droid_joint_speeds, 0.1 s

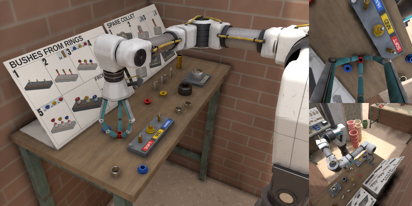R joints 90 9 -85 101 86 -95 -32, 518 129 15, -1 0 -100, -57 82 0, 18, tips 0 -15 200, 14 8 200, -12 8 200. Torso joints 285. Base. Camera 15 610 573, 50 -68 -54, -80 -60 0

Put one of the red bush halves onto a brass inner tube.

[0.03, -0.01, 0.03, -0.03, 0.03, -0.02, -0.01, 0.99, 0.000, 0.000, 0.000, 0.000, 0.000, 0.000, 0.000, 0.000, 0.000, 0.000, 0.000, 0.000, 0.00]
